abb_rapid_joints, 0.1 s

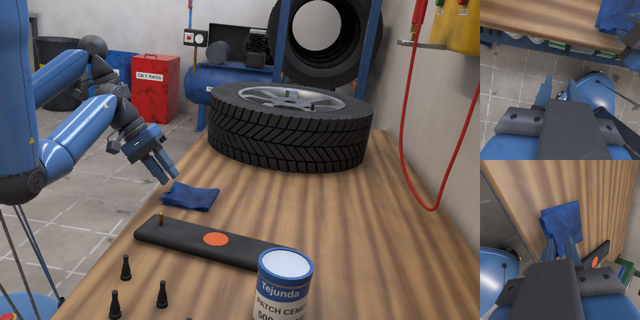R joints -38 -5 115 -41 -101 -14, 430 -122 51, 46 -46 -76, 48 -59 65, 22. L joints -11 -5 133 13 -107 -27, 416 97 107, 29 -29 -91, -71 -71 0, 32. Torso joints 546. Camera -23 -949 454, 59 73 -35, 79 -60 9
T_ROB_R: MoveAbsJ [-38.5,-5.0,115.2,-41.3,-101.3,-14.1], vmax, fine, tool0;
T_ROB_R: g_MoveTo 22.3;
T_ROB_L: MoveAbsJ [-11.3,-5.4,133.1,13.5,-106.6,-27.5], vmax, fine, tool0;
T_ROB_L: g_MoveTo 31.7;
Set_torso [546.4];

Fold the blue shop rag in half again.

T_ROB_R: MoveAbsJ [-35.7,-2.6,120.9,-35.5,-108.3,-19.2], vmax, fine, tool0;
